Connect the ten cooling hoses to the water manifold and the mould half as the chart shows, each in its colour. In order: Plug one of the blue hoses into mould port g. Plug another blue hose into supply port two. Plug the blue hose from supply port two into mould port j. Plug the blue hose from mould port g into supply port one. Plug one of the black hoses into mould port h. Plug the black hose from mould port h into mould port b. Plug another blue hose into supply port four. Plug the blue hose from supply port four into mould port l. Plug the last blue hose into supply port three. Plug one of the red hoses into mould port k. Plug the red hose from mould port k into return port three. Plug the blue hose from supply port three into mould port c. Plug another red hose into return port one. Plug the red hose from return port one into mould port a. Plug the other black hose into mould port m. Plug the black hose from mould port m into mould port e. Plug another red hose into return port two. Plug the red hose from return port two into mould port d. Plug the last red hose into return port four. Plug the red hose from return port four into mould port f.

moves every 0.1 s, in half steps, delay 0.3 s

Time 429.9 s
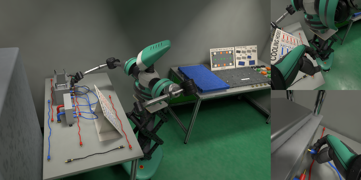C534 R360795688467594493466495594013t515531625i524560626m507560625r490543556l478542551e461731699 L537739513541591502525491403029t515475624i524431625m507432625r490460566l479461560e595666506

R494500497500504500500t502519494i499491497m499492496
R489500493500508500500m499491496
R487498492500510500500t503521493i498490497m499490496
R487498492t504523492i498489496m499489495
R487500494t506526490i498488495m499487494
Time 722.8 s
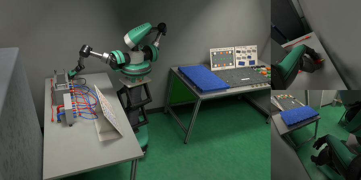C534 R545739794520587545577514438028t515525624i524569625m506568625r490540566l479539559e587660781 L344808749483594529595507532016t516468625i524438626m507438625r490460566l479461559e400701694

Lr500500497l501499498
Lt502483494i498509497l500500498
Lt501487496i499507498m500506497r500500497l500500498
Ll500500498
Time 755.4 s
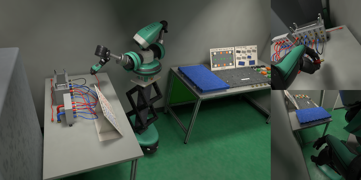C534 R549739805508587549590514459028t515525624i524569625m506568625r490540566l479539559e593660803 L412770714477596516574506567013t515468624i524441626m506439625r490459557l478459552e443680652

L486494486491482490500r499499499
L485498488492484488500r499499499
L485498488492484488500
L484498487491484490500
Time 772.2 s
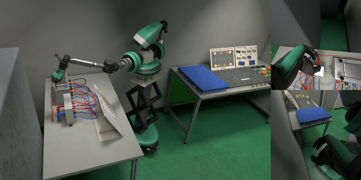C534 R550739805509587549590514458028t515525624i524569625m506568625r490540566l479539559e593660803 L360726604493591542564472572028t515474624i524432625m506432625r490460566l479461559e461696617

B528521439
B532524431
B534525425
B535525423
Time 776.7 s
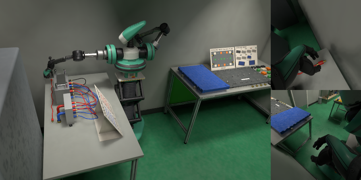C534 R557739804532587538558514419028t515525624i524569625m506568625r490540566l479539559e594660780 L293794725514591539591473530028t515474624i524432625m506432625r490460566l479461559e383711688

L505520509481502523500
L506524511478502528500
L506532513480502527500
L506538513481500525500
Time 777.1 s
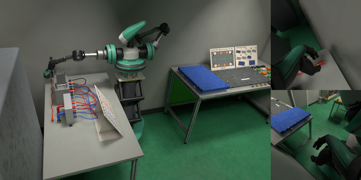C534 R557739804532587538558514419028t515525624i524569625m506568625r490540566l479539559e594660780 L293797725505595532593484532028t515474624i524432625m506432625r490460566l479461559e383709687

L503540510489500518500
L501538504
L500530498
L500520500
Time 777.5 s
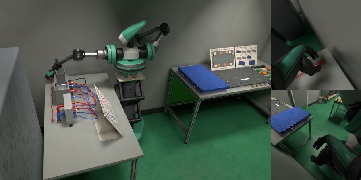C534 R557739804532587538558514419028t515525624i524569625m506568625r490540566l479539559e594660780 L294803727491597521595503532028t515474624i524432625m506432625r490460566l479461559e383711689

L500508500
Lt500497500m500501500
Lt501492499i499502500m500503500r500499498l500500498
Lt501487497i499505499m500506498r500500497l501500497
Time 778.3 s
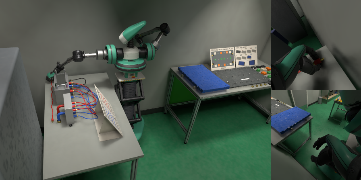C534 R557739804532587538558514419028t515525624i524569625m506568625r490540566l479539559e594660780 L293808727488597520595505531017t516466623i523435624m506435624r490460564l479461557e382713690

Lt501489497m500507499r500499497l500500498
Lt500491498i499505499m500506499l500499498
Lt500493498i500504499m500504499r500499497l500499498
Ll500499498
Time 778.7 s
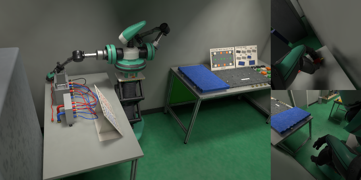C534 R557739804532587538558514419028t515525624i524569625m506568625r490540566l479539559e594660780 L294808727488597520595505531015t516465623i523436625m506436624r490460561l479460554e382713690

Lt500491498i500505499m499505499r500499498
L500498500l500499499
L500484500
L500464498502500502500t501490497m500505498r500499499
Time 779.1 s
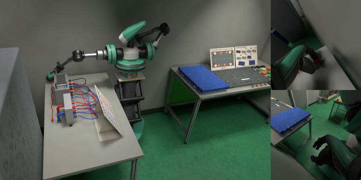C534 R557739804532587538558514419028t515525624i524569625m506568625r490540566l479539559e594660780 L294808727488597520595505532015t516466623i523436625m507437624r490459557l478459552e382713690

L500440498507500503500t501489497i499506499m500506498
L501424496509500503500e513460468
L501410496509500503500e522454460
L501404496510500502500t501488496m500507498e524456460
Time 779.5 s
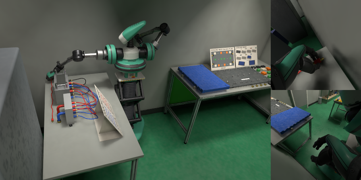C534 R557739804532587538558514419028t515525624i524569625m506568625r490540566l479539559e594660780 L293803727487597521595505532015t516466624i524437625m506437625r490458556l478458551e383709687

L502402498510502502500t502486495i499506498m500507497
L504400497512502502500t502484494i499507497m500508496
L504396497513502504500t502484494i499508497m500509496
L501396496513500504500
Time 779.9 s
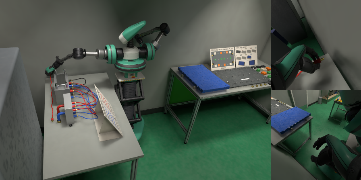C534 R557739804532587538558514419028t515525624i524569625m506568625r490540566l479539559e594660780 L294785727485595528595505532014t516466624i523437625m506437625r490457556l478458551e388700679

L502398498513500504500
L502398498513502504500t501489497i499505499m499506498
L504398497513502504500e528480472
L503396495512502502500e524488474
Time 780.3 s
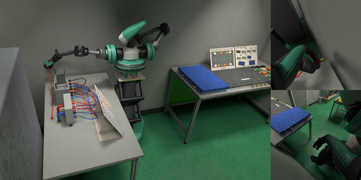C534 R557739804532587538558514419028t515525624i524569625m506568625r490540566l479539559e594660780 L294764726483592536595505532014t516466624i524437625m507437625r490457556l478458551e394691673

L501396496512502502500e525490476
L501398496513500504500e520490483
L502398498513500504500e518494483
L504398497513500504500
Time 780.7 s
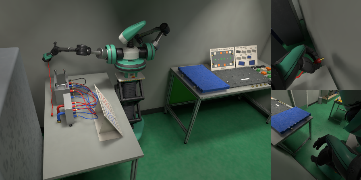C534 R557739804532587538558514419028t515525624i524569625m506568625r490540566l479539559e594660780 L295743726481588544595505531014t516466624i523437625m506437625r490457556l478458551e399687668

L504398497513502504500
L504398497513502504500
L504398497513502504500
L506398499513500504500
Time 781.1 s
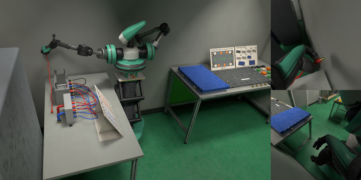C534 R557739804532587538558514419028t515525624i524569625m506568625r490540566l479539559e594660780 L295719726478582552595505532014t516466624i523437625m506437625r490457556l478458551e403686665

L506398499513500504500
L506398499513500506500
L506400499515502506500
L506400499515502504500
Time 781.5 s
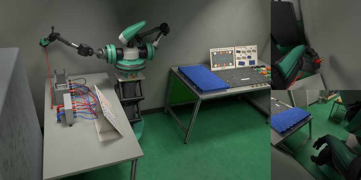C534 R557739804532587538558514419028t515525624i524569625m506568625r490540566l479539559e594660780 L296700726476577559595505532014t516466624i523437625m506437625r490457556l478458551e404684665

L504400497513500504500
L504400499513500504500
L508398499513500506500
L512400500515502506500t501488496
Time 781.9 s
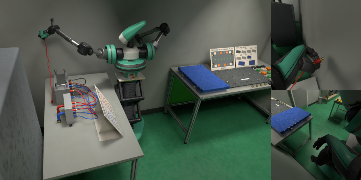C534 R557739804532587538558514419028t515525624i524569625m506568625r490540566l479539559e594660780 L297676726474570567595505532014t516466624i523437625m506437625r490457556l478458551e403681668

L523402503515502506500t501486495i499507498m500508497
L538410509513502504500t501484494m500508496
L559426516513504504500i499508497m500509496
L578444521511506504500
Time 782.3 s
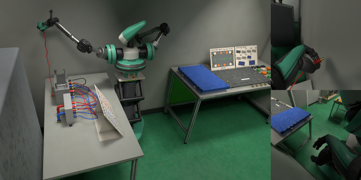C534 R557739804532587538558514419028t515525624i524569625m506568625r490540566l479539559e594660780 L300656726473562574595505531014t516466624i523437625m506437625r490457556l478458551e402676673

L590466523509506503500
L597484526506506501500e535518450
L597496528506506501500e515540453
L597500528506508501500e504548461
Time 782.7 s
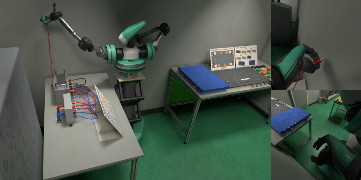C534 R557739804532587538558514419028t515525624i524569625m506568625r490540566l479539559e594660780 L312644730473556578596505529014t516466624i523437625m507437625r490457556l478458551e409673668

L597502528504508501500e498548470
L599500528504508501500e504536475
L599500528504510501500e509528478
L601500527506512499500e500532484
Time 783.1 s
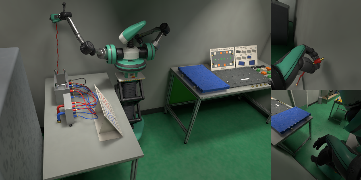C534 R557739804532587538557514419028t515525624i524569625m506568625r490540566l479539559e594660780 L332643735476552582597505525014t516466624i523437625m507437625r490457556l478458551e411682660

L601500527508514501500e494532489
L599500526508514501500e500526488
L597502526508516501500
L599500526508516501500
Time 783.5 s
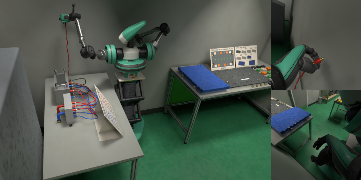C534 R557739804532587538557514419028t515525624i524569625m506568625r490540566l479539559e594660780 L353643741480548585598505520014t516466624i523437625m507437625r490457556l478458551e412688656

L599502524508518501500
L599502524508518501500
L599500524510518499500
L595500524510518499500
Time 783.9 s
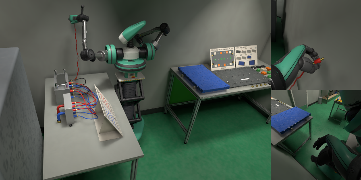C534 R557739804532587538558514419028t515525624i524569625m506568625r490540566l479539559e594660780 L376643746490542590599506509014t516466624i523437625m507437625r490457556l478458551e413692653

L578500519508514499500
L557500514506512499500
L531500507
Lt501489496i499504499m499507497
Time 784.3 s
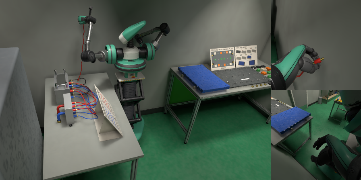C534 R557739804532587538558514419028t515525624i524569625m506568625r490540566l479539559e594660780 L393643750499536593600505499014t516466624i523437625m507437625r490457556l478458551e414694652

hold
hold
hold
hold
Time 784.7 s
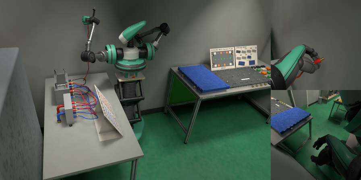C534 R557739804532587538558514419028t515525624i524569625m506568625r490540566l479539559e594660780 L399643752502534594600505496014t516466624i523437625m506438625r490457556l478458551e414694652

L500498500
hold
L500498500
hold
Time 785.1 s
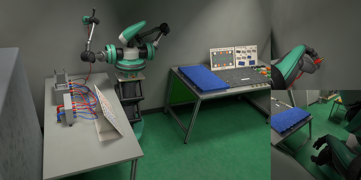C534 R557739804532587538558514419028t515525624i524569625m506568625r490540566l479539559e594660780 L399643752503534594600505495014t516466624i523437625m506438625r490457556l478458551e413694652

hold
L502502500
L506512497494492501500e504496499
L511526494488484502500e504494499
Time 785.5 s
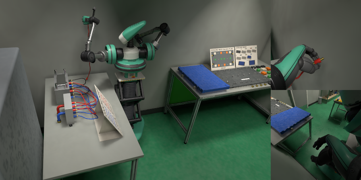C534 R557739804532587538558514419028t515525624i524569625m506568625r490540566l479539559e594660780 L399643752503534594600505495014t516466624i523437625m506438625r490457556l478458551e413694652

L519542493482478501500e510488499
L523550491480474499500e507482503
L525556490475470496500t500487496i500505499e499476508
L523556491475470496500t501485495i500506498m500508496e509468507
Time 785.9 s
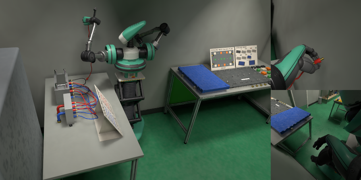C534 R557739804532587538558514419028t515525624i524569625m506568625r490540566l479539559e594660780 L400647751496539592600505502014t516466624i523437625m506438625r490457556l478458551e414693652

L521556491475470496500t501483494i499507498m500509496e528462500
L523556491477470493500e529460502
L525556490476472491500e518458510
L521554491478472491500e524456511
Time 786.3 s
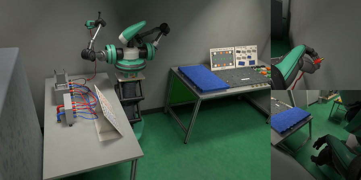C534 R557739804532587538558514419028t515525624i524569625m506568625r490540566l479539559e594660780 L404659748478554582597506522014t516466624i524437625m506438625r490457556l478458551e417687652

L515544494482476490500e526462508
L512534496485484492500e512472512
L506518497491492495500e499486510
Lt500489496i500504499m500506497e497494505
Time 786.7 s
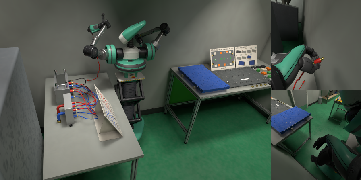C534 R557739804532587538558514419028t515525624i524569625m506568625r490540566l479539559e594660780 L408671745465566566591506542014t516466623i523437625m506438625r490457556l478458551e422679654

L500500500
hold
hold
B499498503
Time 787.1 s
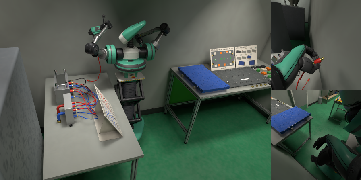C534 R557739804532587538558514419028t515525624i524569625m506568625r490540566l479539559e594660780 L409674745464571561589505546014t516466623i523437625m507437625r490457556l478458551e422677655

B495494511
B489488522
B484481533
B479475543
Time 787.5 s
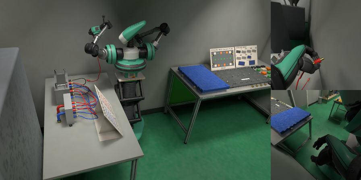C534 R556739804532587538558514420028t515525624i524569625m506568625r490540566l479539559e594660781 L409674744464571561588505547014t516466623i524437625m507437624r490457556l478458551e424677654

B475470551
B472467558
B471464563
B470462566
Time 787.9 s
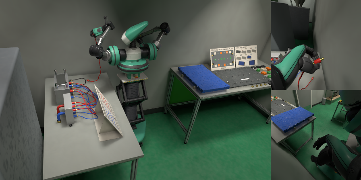C534 R558739805528587541566514426028t515525624i524569625m506568625r490540566l479539559e599660786 L418674730458571557583505555014t516466623i524437625m507437624r490457556l478458551e444677640

B470461566
B470462565
B472465561
B474469555
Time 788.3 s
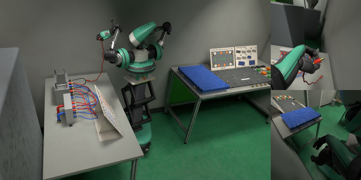C534 R561739806520587546578514439028t515525624i524569625m506568625r490540566l479539559e604660795 L436674707448571548572505569014t516466623i524437625m507437624r490457556l478458551e479677624

B478473547
B482479538
B487485527
B492491515
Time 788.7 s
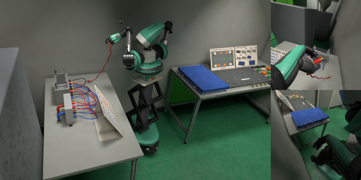C534 R563739808511587548587515453028t515525624i524569625m506568625r490540566l479539559e607660804 L458674690440570539559506580014t516466623i524437625m507437624r490457556l478458551e511677615

hold
hold
hold
hold
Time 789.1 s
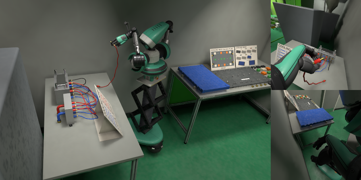C534 R564739809508587549590515459028t515525624i524569625m506568625r490540566l479539559e608660807 L467674684438570535554506584014t516466623i524437625m507437624r490457556l478458551e522677613

hold
L504498500
hold
hold
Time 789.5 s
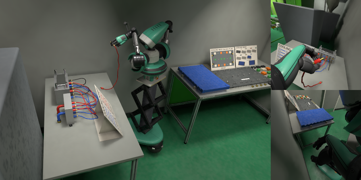C534 R563739809508587549590514459028t515525624i524569625m506568625r490540566l479539559e608660807 L466674684438571535554505584014t516466623i524437625m507437624r490457556l478458551e522677613

hold
hold
hold
hold
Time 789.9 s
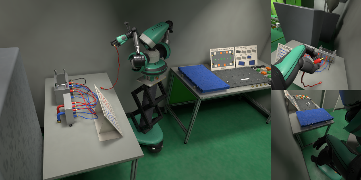C534 R564739809508587549590514459028t515525624i524569625m506568625r490540566l479539559e608660807 L466674684438571535554505584014t516466623i524437625m507437624r490457556l478458551e522677613

L485514490497496497500
L468534479497490492500
L451552467494484489500
L440560461493482486500t501487496i499505499m499508497
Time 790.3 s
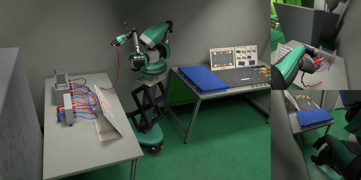C534 R564739809508587549590514459028t515525624i524569625m506568625r490540566l479539559e608660807 L466674684438571535553506584014t516466623i524437625m507437624r490457556l478458551e521678613

L435566457491480484500t501485495i499506498m499509496
L435566457493480484500t502484494i499507498m499510496
L435566457493480484500e490494504
L435566457493480484500
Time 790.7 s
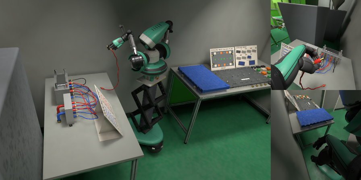C534 R564739809508587549590514459028t515525624i524569625m506568625r490540566l479539559e608660807 L455685677441577525545505589014t516466623i523437625m506437624r490457556l478458551e517680612

L435566457493480484500
L435568457493480484500
L434568454493480484500
L434568454495480485500
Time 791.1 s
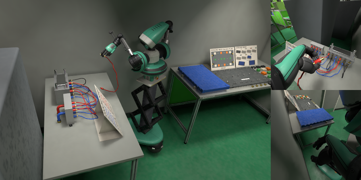C534 R564739809508587549590514459028t515525624i524569625m506568625r490540566l479539559e608660807 L442699668448584514533505594012t517465623i523437625m506438624r490457556l478458551e514678613

L433566456498478484500t500485495
L433566456498478484500
L434568454496480483500
L437570453498480484500
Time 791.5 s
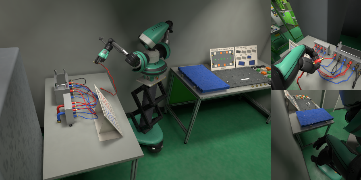C534 R564739809508587549590514459028t515525624i524569625m506568625r490540566l479539559e608660807 L429714658457590504520505598012t517465623i523437625m506438624r490457556l478458551e506676615

L442572451499480487500
L447574449498480488500
L454576447500480489500
L461578446499480491500
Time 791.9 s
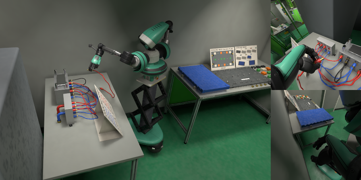C534 R564739809508587549590514459028t515525624i524569625m506568625r490540566l479539559e608660807 L416728649468595498506505600012t517465623i523438625m506438624r490457556l478458551e494677619

L469580443500480494500
L476582441500480496500
L483582440501480498500t499484494
L489582440500482500500
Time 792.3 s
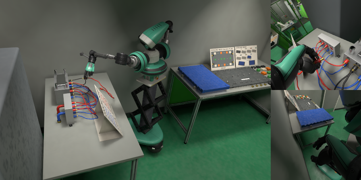C534 R564739809508587549590514459028t515525624i524569625m506568625r490540566l479539559e608660807 L407744638476597493493505600012t517465623i523438625m506438624r490457556l478458551e485682621

L494582439500482500500
L497580443498482499500
L498566452499486502500
L499548465499490502500
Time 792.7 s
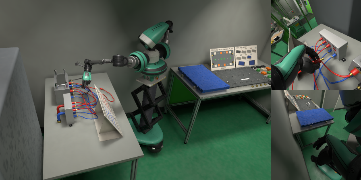C534 R564739809508587549590514459028t515525624i524569625m506568625r490540566l479539559e608660807 L404762626479597491480505598012t516465623i523438625m506438624r490457556l478458551e480687621

L501524481
hold
Lt499490497i500503500m500506498
hold
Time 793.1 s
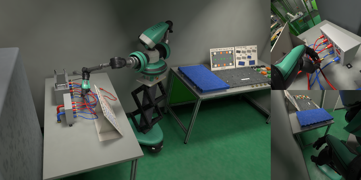C534 R564739809508587549590514459028t515525624i524569625m506568625r490540566l479539559e608660807 L403774616480597489471505595012t516465623i523438625m506438624r490457556l478458551e477691622

Li500503499
Lm500507497
L494500498500498500500
L483506493499498504500
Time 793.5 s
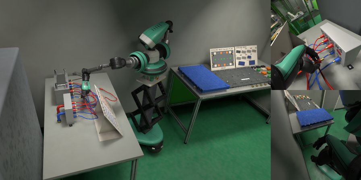C534 R564739809508587549590514459028t515525624i524569625m506568625r490540566l479539559e608660807 L403774616480597488470505595013t516465624i524438626m506438625r490457556l478458551e477691622

L470512488498496506500
L457516485496496509500
L449518482496494511500
L452514481496496509500t500488496i499503499
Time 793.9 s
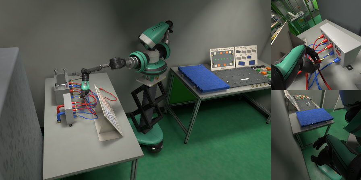C534 R564739809508587549590514459028t515525624i524569625m506568625r490540566l479539559e608660807 L401775615478597488469505595013t516466624i524438625m507438625r490457556l478458551e475694622

L459510484497498507500t500486495i499504499m499508496
L470504490t501484494i499505499m499509496
L479502494
L487498495t500488496i500504499m500507497
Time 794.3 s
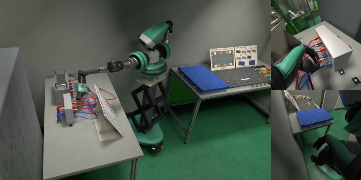C534 R563739809508587549590514459028t515525624i524569625m506568625r490540566l479539559e608660807 L390779611473595485466505594013t516465624i523438625m506438625r490457556l478458551e470702624

L493498497t500490496i500503499
L494498498t501488496i500504499
Lt502486496m500509497
Lt502484494i499505498m500509496
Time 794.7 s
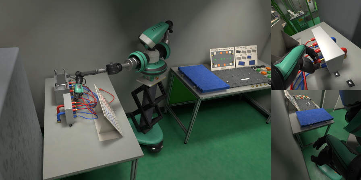C534 R564739809508587549590514459028t515525624i524569625m506568625r490540566l479539559e608660807 L387779610472595484466506594013t515465623i523438625m506438625r490457556l478458551e469706624

hold
Lt503484494m499510496
L499500502
L507500505
